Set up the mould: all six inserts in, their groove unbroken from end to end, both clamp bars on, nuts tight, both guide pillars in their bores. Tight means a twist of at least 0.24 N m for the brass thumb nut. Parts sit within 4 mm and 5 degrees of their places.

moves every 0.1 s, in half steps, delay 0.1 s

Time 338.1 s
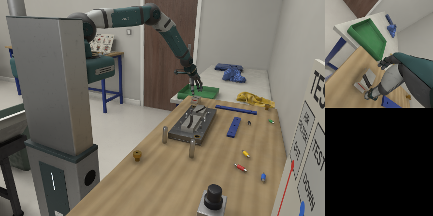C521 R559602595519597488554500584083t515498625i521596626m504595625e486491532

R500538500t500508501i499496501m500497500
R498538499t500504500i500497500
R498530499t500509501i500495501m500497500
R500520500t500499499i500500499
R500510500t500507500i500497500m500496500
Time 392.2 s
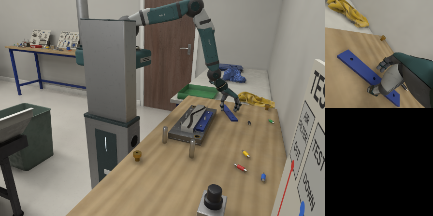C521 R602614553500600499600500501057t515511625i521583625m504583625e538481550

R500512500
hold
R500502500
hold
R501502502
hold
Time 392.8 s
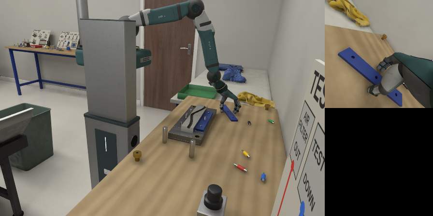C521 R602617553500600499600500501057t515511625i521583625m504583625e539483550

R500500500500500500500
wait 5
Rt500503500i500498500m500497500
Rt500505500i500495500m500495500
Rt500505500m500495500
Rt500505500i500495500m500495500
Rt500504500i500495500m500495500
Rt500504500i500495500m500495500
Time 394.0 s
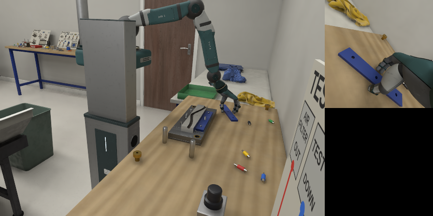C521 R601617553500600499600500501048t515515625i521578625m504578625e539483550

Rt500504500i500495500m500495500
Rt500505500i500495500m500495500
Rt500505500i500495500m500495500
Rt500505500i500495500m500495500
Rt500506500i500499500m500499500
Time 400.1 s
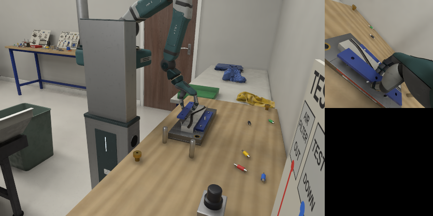C521 R536599514498600496592500461030t513523624i520567625m504568626e520459518

hold
R498498501500502500500
R499500502501502498500
R498504501501504498500
R498506501
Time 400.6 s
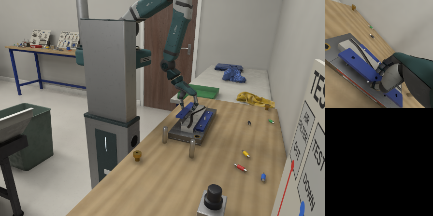C521 R536599515499600496592499460030t515523624i520568625m504568625e521459518

R498504501501502498500
R498502501
R498500501
R498498501500502500500
hold
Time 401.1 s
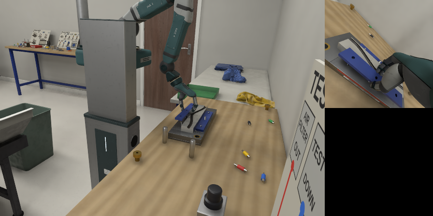C521 R536601515500600497591498458030t515523624i520568625m504568625e522462517

R498496501500500500500
hold
hold
R500496500
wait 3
R500498500
R499498498499498502500
R499498498497496503500
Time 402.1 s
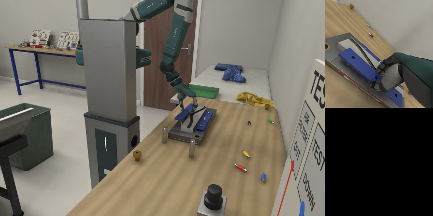C521 R536602515501600497591498458030t515523624i520568625m504568625e522463517

R500498500497496503500
R500498500499496502500
hold
R500496500498498501500
hold
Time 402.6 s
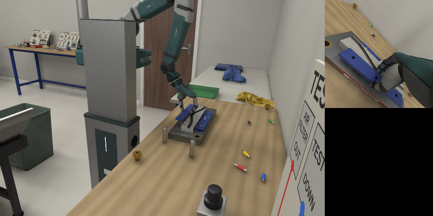C521 R536602514498600496592500461030t515523624i520568625m504568625e522462517

hold
hold
hold
hold
hold
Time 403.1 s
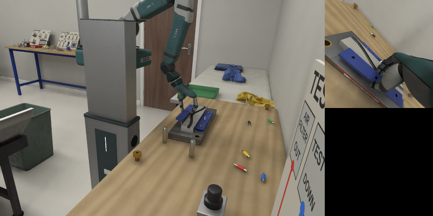C521 R536602514498600495592500462030t515523624i520568625m504568625e523462517

hold
hold
R500498500
hold
R500498500
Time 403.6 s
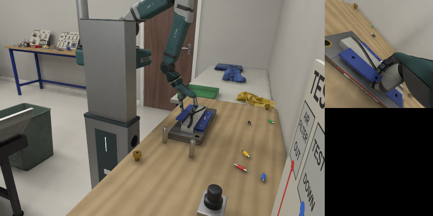C521 R536602514498600495592500462030t515523624i520568625m504568625e523463517

R498498501t502535487
R498500501
hold
R500500500
R500502500
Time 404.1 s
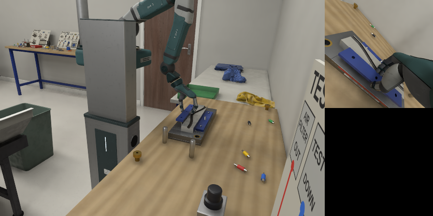C521 R536603514499600495592499462030t514523624i520567625m504568625e523463517

R500496500
hold
hold
hold
hold
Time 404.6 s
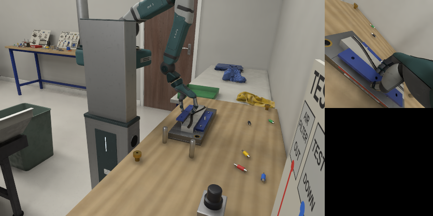C521 R536603515498600495592500462030t514523624i520567625m504568625e523463517

hold
hold
R498496501
R498498501499500498500
R498498501499500496500
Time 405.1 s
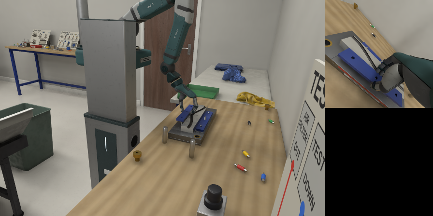C521 R536603515498600495592500462030t514523624i520567625m504568625e523463517

R498498501499500496500
R498498501499500496500
R498498499499502496500
hold
R498498501499500498500
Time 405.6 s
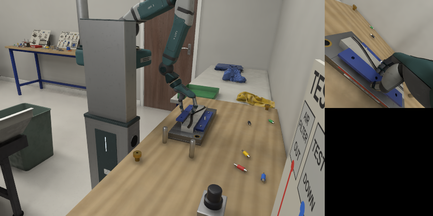C521 R536603515502600494592496461030t514523624i520567625m504568625e524465517

hold
hold
hold
hold
hold
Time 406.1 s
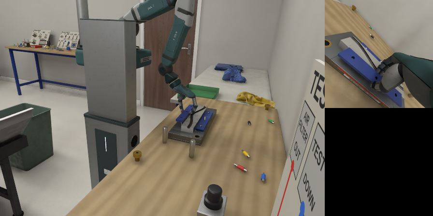C521 R536603515503600494592495461030t514523624i520567625m504568625e524466517

hold
hold
R498502501t502524493i500485495m500491497
Rt500506499i500496499m500498499
Rt500499500i500502500m500502500
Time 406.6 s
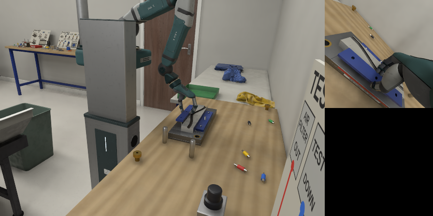C521 R536603515504600493592494461030t514522624i520567625m504568625e524466517

Rt500497500i500504500m500504500
Rt500490500i500508500m500507500
Rt501492500i501511500m500507500
R499500498500500500500t501496500i501510501
Rt501500500
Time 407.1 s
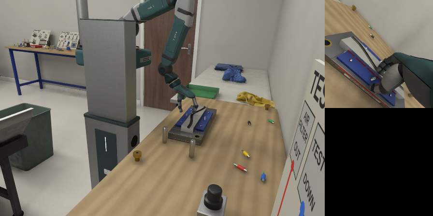C521 R535603515503600494592495461045t514516624i520576625m504575625e524466517

R500500500i500499500
Ri500496500
Rt500501500
hold
hold
R502482499
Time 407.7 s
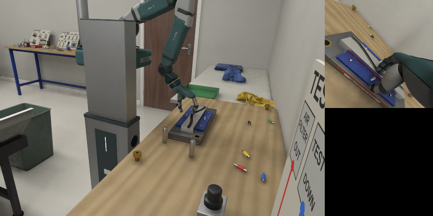C521 R535603515503600493592494461044t515517624i521576626m504577625e524466516

R508462498502502501500t500494500i500506500m500506500
R526448495505502503500
R548444495507500504500
R568454500507498502500t500489500i500510500m501510500
R578470506504494501500t500491500i500509500
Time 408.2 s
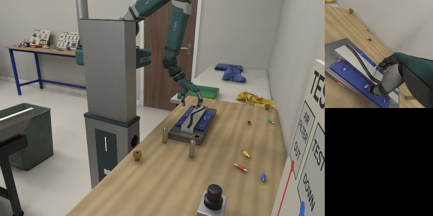C521 R541593514501600497592498460055t515512624i521581626m504582625e517453521

R584482513502490501500
R585488517502490501500m500502500
R584490521502490501500
R581492524502488499500
R566496524500490500500
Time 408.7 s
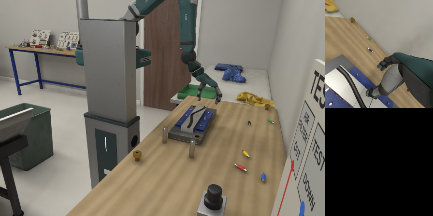C521 R563588517500600500595500468072t515503624i521590626m504591625e517449529

R546498517499494498500
R523498510
hold
R501500502500500500500
hold
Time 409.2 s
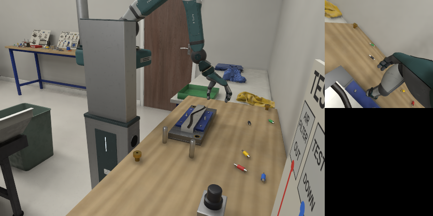C521 R574587521500600500596500473072t515503624i521590626m504591625e519451532

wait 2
Rt500498500i499503500m500495499
Rt500493500i497508500m500477491
Rt500489500i496512499m501458470
Rt501488499i496511498m502461455
Rt500491498i497507498
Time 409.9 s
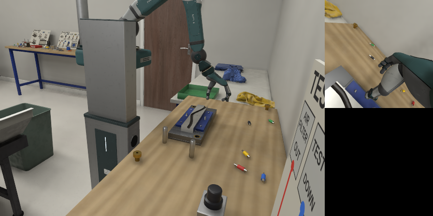C521 R574587521500600500596500473071t515496624i518599626m504565614e519451532

hold
Rm500498493
Rt500499500m500500495
hold
hold
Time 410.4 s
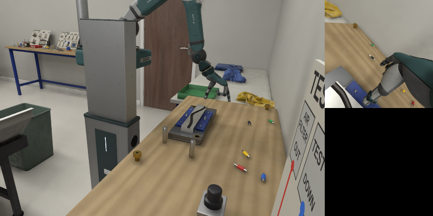C521 R574587521500600500596500473072t515487623i515605624m506543576e519451532

hold
hold
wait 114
B504500498
B515500491
B529500482
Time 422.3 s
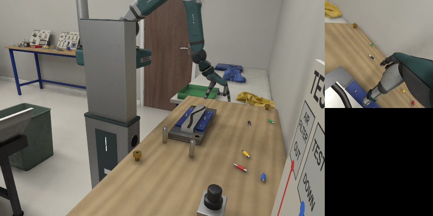C521 R574587521500600500596500472072t515487623i515605624m506544574e519451533

B542499473
R503500503 B552498467
B556498466
B554498468
B547499472
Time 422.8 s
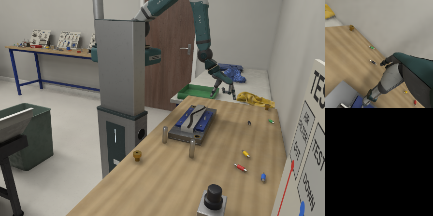C521 R585587530500600500592500462072t515487623i515605624m506544574e530451546

B536499479
B521500487
R498500499
hold
hold
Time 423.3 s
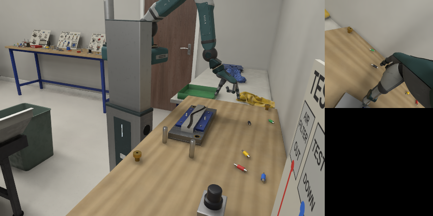C521 R590587534500600500590500457072t515487623i515605624m506544574e538451555

hold
hold
hold
hold
hold
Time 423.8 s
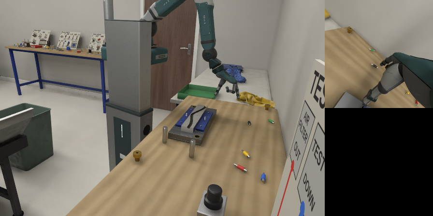C521 R590587534500600500590500457072t515487623i515605624m506544574e538451555

hold
hold
hold
hold
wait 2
R518502504500498500500t500502501i500498501
